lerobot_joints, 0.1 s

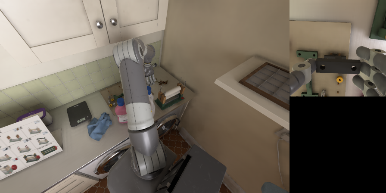R joints 31 45 -29 82 7 69 109, 483 -481 183, 4 1 -100, -97 25 -3, 75, tips 0 -50 176, 30 41 178, 0 49 179, -30 41 178. Torso joints 905. Base. Head -49 49. Camera -8 97 861, 43 -49 -76, -75 -66 0
{"j1.pos": 30.6, "j2.pos": 44.8, "j3.pos": -29.1, "j4.pos": 82.2, "j5.pos": 7.2, "j6.pos": 68.7, "j7.pos": 109.3, "grip.pos": 50, "thumb_x.pos": 0.0, "thumb_y.pos": -49.7, "thumb_z.pos": 176.1, "index_x.pos": 30.3, "index_y.pos": 40.9, "index_z.pos": 177.7, "middle_x.pos": 0.0, "middle_y.pos": 49.0, "middle_z.pos": 178.5, "ring_x.pos": -30.3, "ring_y.pos": 41.1, "ring_z.pos": 178.0, "t1.pos": 905.3, "forward.pos": 0.0, "left.pos": 0.0, "turn_left.pos": 0.0, "pan.pos": -48.7, "tilt.pos": 49.3}

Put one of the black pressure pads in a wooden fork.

{"j1.pos": 32.3, "j2.pos": 40.6, "j3.pos": -30.5, "j4.pos": 84.5, "j5.pos": 5.9, "j6.pos": 70.8, "j7.pos": 106.5, "grip.pos": 40, "thumb_x.pos": 0.0, "thumb_y.pos": -44.2, "thumb_z.pos": 175.9, "index_x.pos": 30.3, "index_y.pos": 42.4, "index_z.pos": 177.8, "middle_x.pos": 0.0, "middle_y.pos": 40.1, "middle_z.pos": 177.5, "ring_x.pos": -30.3, "ring_y.pos": 41.7, "ring_z.pos": 178.0, "t1.pos": 905.2, "forward.pos": 0.0, "left.pos": 0.0, "turn_left.pos": 0.0, "pan.pos": -48.5, "tilt.pos": 49.3}
